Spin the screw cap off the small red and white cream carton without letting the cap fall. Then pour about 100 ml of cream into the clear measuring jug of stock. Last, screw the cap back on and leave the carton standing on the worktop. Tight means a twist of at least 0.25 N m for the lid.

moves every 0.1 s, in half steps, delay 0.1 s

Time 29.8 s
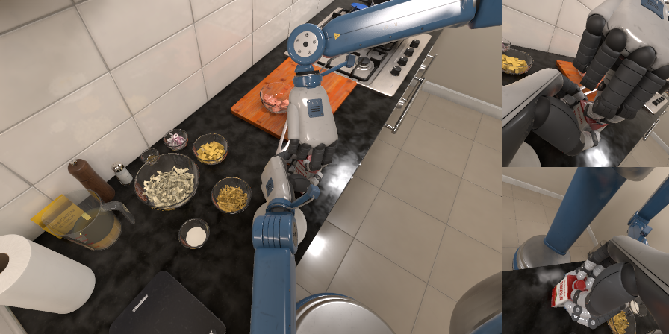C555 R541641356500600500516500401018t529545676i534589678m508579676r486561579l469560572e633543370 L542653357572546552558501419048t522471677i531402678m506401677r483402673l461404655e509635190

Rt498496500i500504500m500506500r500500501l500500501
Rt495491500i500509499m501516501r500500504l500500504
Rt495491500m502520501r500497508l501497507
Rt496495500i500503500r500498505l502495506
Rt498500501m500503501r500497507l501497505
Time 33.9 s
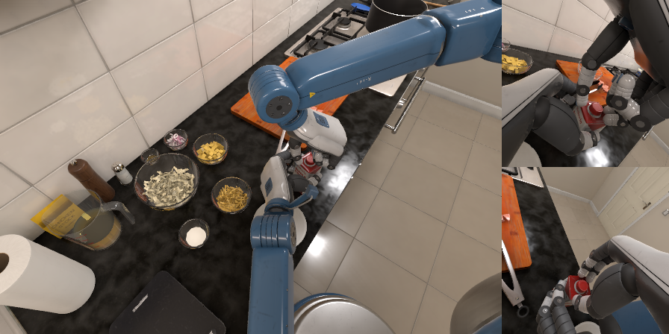C555 R541641356500600500599500512039t521536677i534597678m509597678r486557594l469556585e615554363 L541653357573546551558500418048t522471677i531402678m506401678r482401673l461404655e508635190

R503486497t500506500i500495500m500495500
Rt500506500m500495500
Rt500506500i500495500m500495500
Rt500505500i500495500m500495500 Lt502458487
Rt500505500i500495500m500495500
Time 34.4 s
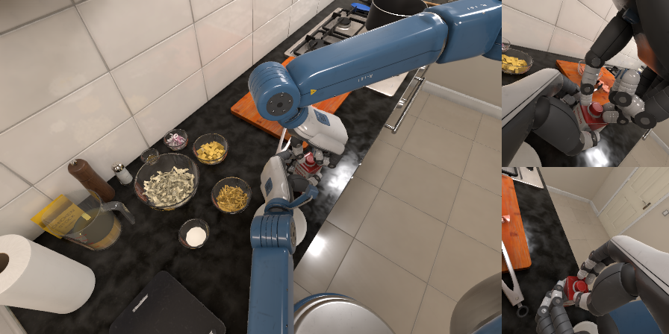C555 R541640356500600500599500512026t521543677i534591678m509591678r486557594l469556585e616553363 L541653357573546551558500418048t522471677i531402678m506401678r482401673l461404655e508635190

Rt500505500i500495500m500495500
Rt500502500i500499500m500499500
Rt501516495i498493498m499493497r500500498l501500498
Rt503531488i497486495m499487493r500500496l501501496
Rt505540482i497480492m499481490r500500496
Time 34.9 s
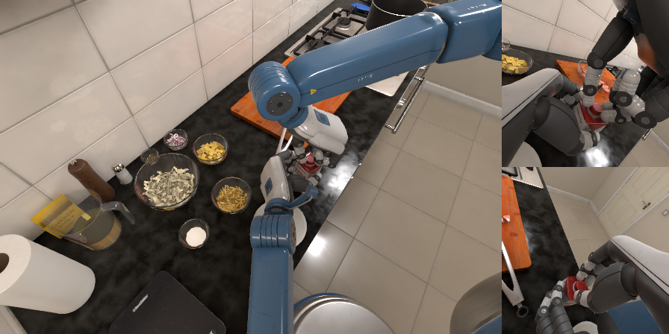C555 R541640356500600500599500512018t521547677i534588678m509587678r486557593l470556584e616553363 L541653357573546551558500418048t522471677i531402678m506401678r482401673l461404655e508635190

R504500498t505538483i497479492m499482491r500500496l501501496
R504502498t505538484i496478492m499482492r500500496l501501497
R504504498r500501496l501501497
Rr500501496l500501497
hold
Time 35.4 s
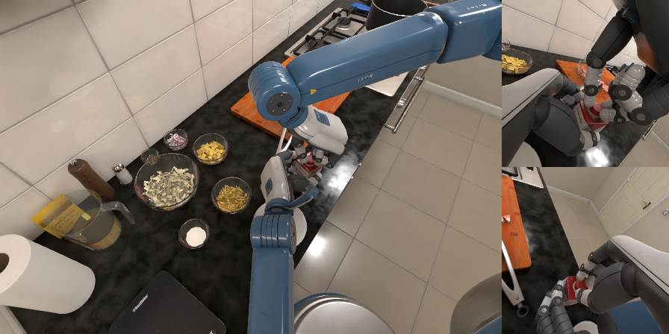C555 R541640356500600500599500512015t521550676i534587678m508585677r486558586l470558578e616553363 L541653357573546551558500418048t522470677i531402678m506401678r482401673l461404655e508635190

R504506498r499501496l500501497
R504506498500492500500e500516497
R504508498500484500500r499501497l500501497e503520497
R504508498500472500500e506512500
R504506498500466500500m500483493r500502498e504502501
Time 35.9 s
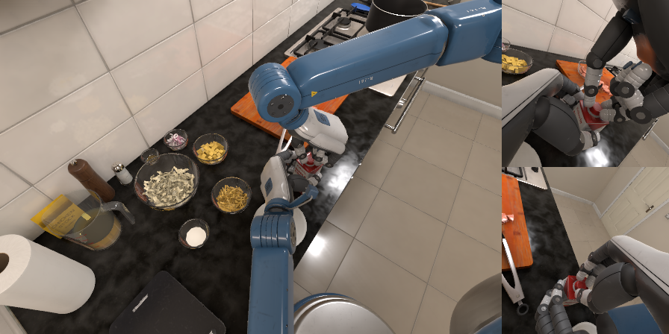C555 R541640355500600500598500519015t522550676i534587678m508584677r486559581l469559573e616555363 L541653357573546551558500418048t522470677i531402678m506401678r482401673l461404655e508635190

R504506498500462500500e509506503
R503506500501464499500e510512501
R503506500503468500500t499538483m500486493r500501499
R503506500503474500500e507508501
R503506500501484501500
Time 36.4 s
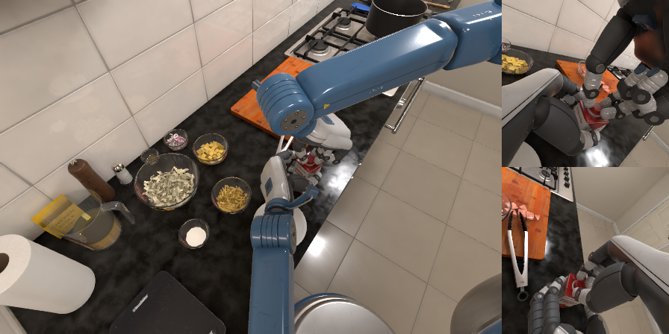C555 R541640355500600499590500544014t528549676i534588678m508582676r486560579l469560572e618555364 L541653357572546552558500419048t523470677i531401678m506401678r482401673l461404655e508635190

Rt494538484i496476491m500488494
hold
hold
R501506501500486500500t493537484
R503506503500474500500e507508501
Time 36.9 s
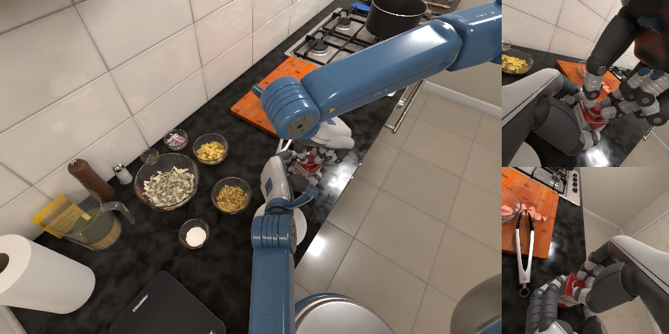C555 R541640355500600500587500550014t528550676i534589678m508582676r486561579l469560572e619556364 L541653357572546552558500419048t523470677i531401678m506401678r482401673l461404655e509635190

R502506504501468499500t492537484m500489495e516520501
R502508504501470501500e518524501 Lt499460488i498525493r501507498
R501506501501480501500t490537484i496475491e513514501
R501506501
hold
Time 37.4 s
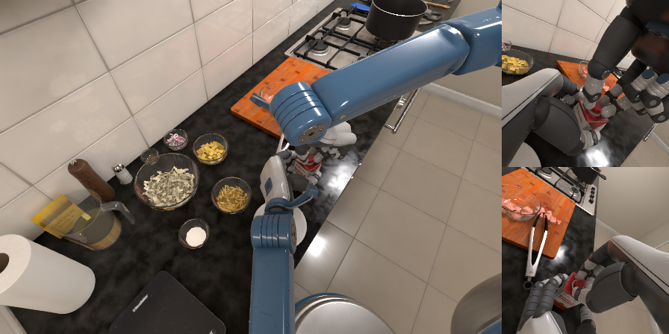C555 R541640356500600499575500567013t528550676i534590679m508580676r486561579l469560572e623558365 L541653357572546552559500419047t524469677i529400679m505400678r482401673l461404655e509635190

Rt489537483m500492496
hold
R501506501501492501500t488537483e503506500
R500506503501482501500e513514501
R500506503501476501500t487536484i496474490e514512502 Lt497461488
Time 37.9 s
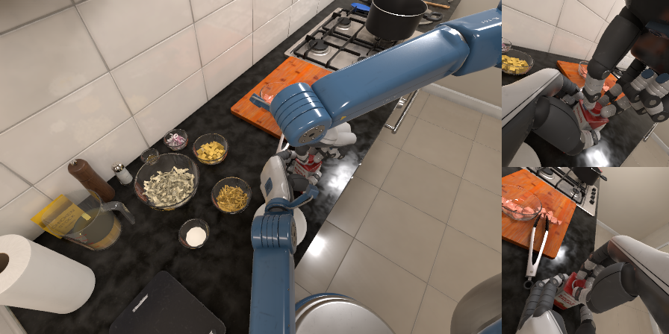C555 R541640356500600500574500567013t528550676i534590679m507580676r486561579l469560572e623559365 L541653357572546552559501419047t524469677i529400679m505400678r482401673l461404655e509635190

R502506504501472501500e519510504
R502506504501478501500e514510502
R497504500501486501500t516527489i497479493m500489495
L510500498500502500500
hold
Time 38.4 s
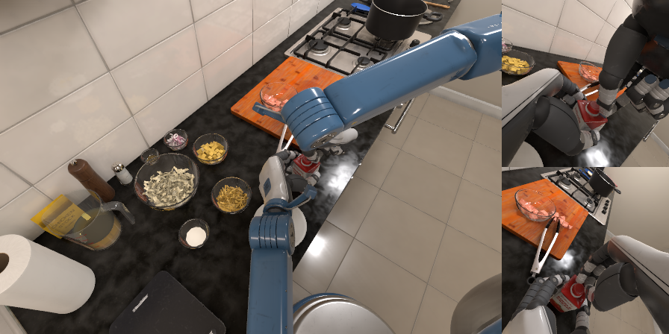C555 R541640357501600500562500579000t508567669i533579675m509581675r486561579l469560572e627561366 L540652357572546552558500419047t522469676i529400678m505400678r482401673l461404655e508635189

Rt516522491i497486495m498484493
hold
Rt514510497i498493497m499491496r500499502l501499502
Rt509487504i500507500m500505500r500497509l501498505
Rt506471506i501516501m500514501l502496508
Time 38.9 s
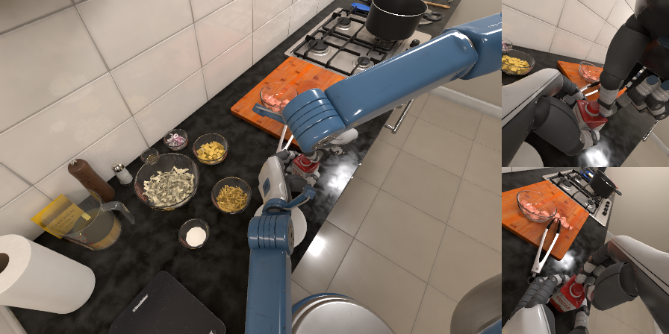C555 R541640356500600500561499579000t509566670i533580676m509582676r486560581l469559574e627561366 L540652357573545552558500419047t522469676i529400679m505400678r482401673l461404655e507635189

R496502499t507469507i501517502m500514502l501498509
Rt509466507r500500503l500499506
Rt516478504i500503501r500500503 Lt497462488m501512496
Rt507496501r500500503l500500502
Rt502505500i500499500r500500503
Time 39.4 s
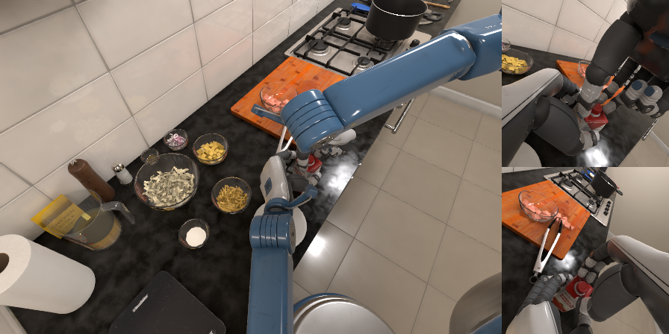C555 R540641357500600500561500580045t520530677i534598678m509596678r486558590l470556584e626561365 L541653357573546551558500418048t521469676i529401679m505400678r483401672l461404655e508635190

Rt498508499r500500503
hold
R501496499
Lt499469492i500518495m501508497r500505499
R503490497 Lt499489498i500506499m500503499r500502500
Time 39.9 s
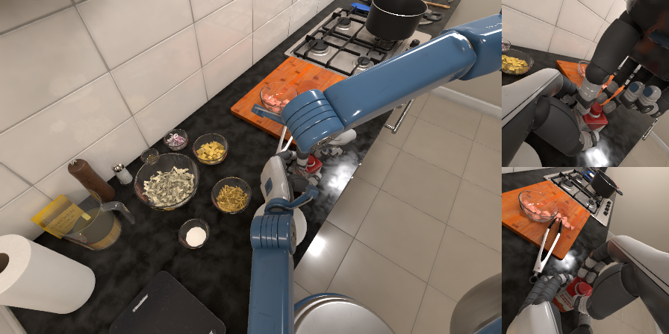C555 R540641356500600500561500580039t522535677i534597678m509596678r486558594l470556585e626561365 L541653357572546552558500418048t520470676i529401678m506401678r483401672l461404655e508635190

R503484497 Lt500501500i500499500m500499500r500499500
R503476497 Ll500499500
R504472498500502500500 Lt500499500i500499500m500499500r500499500l500498500
R507468501500512500500e493470504 Lt500499500i500499500m500499500r500499500
R510470501500524500500e485454505 Lt499501500i500497500m500497500r500497500l500496500
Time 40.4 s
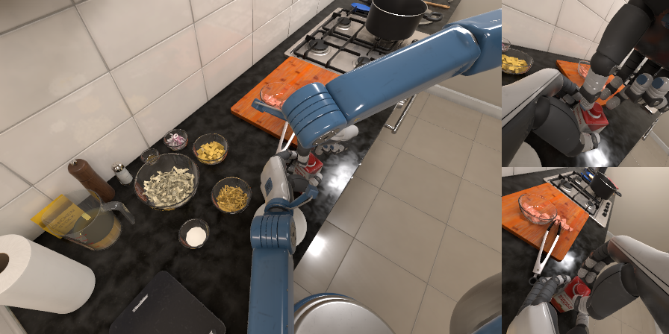C555 R540636356500600500561500579039t522536677i534597678m509596678r486558594l470556585e626557366 L541653357573546551558500418053t521474677i529399679m506399678r483399673l461402655e508635190

R507478501499534499500e475454501 Lt500504500i500492500m500494500r500494500l500492500
R504492498499540499500e469466495 Lt500507499i500491499m500491500r500491500l500486500
R501498499499556499500e464474491 Lt501506500i500492500m500492500r500491500l500487500
R503498497497574500500e461482489 Lt501502500i501496500l500491500
R501496499497590500500e464488488
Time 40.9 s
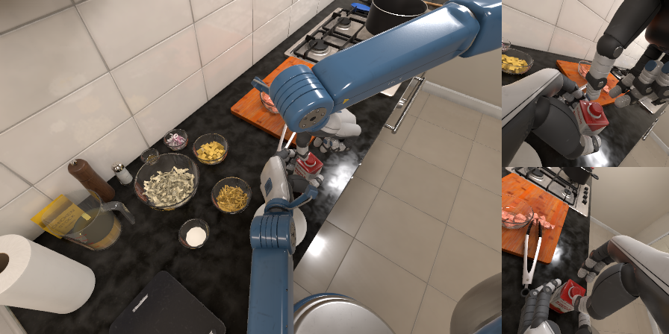C555 R541633357500600501583500556039t522536677i534597678m509596678r486558594l470556585e621550366 L541653357573546551558500418069t521480676i529389678m506389678r483389673l461388655e508635190

R501498499497598500500e474504490 Lt500499500
R501498499497602500500
R504498498497602500500
R506500500497602500500
R506500500497602500500
